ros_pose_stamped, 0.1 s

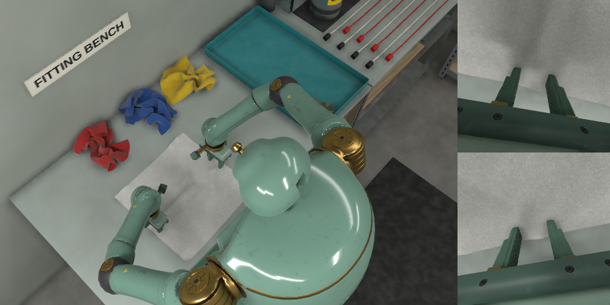R 483 -162 773, 0 0 -100, 100 6 0, 39. L 462 160 773, 0 0 -100, -100 -7 0, 39. Base. Camera -127 427 2330, 34 -36 -87, -73 -69 1
right_pose: {position: {x: 0.4828, y: -0.1616, z: 0.7733}, orientation: {x: 0.687, y: 0.727, z: 0.000, w: 0.000}}
right_gripper: {position: 0.0391}
left_pose: {position: {x: 0.4620, y: 0.1599, z: 0.7733}, orientation: {x: -0.731, y: 0.682, z: 0.000, w: 0.001}}
left_gripper: {position: 0.0388}
base: {forward: 0.0000, left: 0.0000, turn_left: 0.000}

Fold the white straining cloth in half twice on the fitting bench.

right_pose: {position: {x: 0.4826, y: -0.1625, z: 0.7703}, orientation: {x: 0.687, y: 0.727, z: -0.001, w: -0.001}}
right_gripper: {position: 0.0341}
left_pose: {position: {x: 0.4619, y: 0.1605, z: 0.7704}, orientation: {x: -0.731, y: 0.682, z: 0.001, w: -0.002}}
left_gripper: {position: 0.0338}
base: {forward: 0.0001, left: 0.0001, turn_left: 0.000}
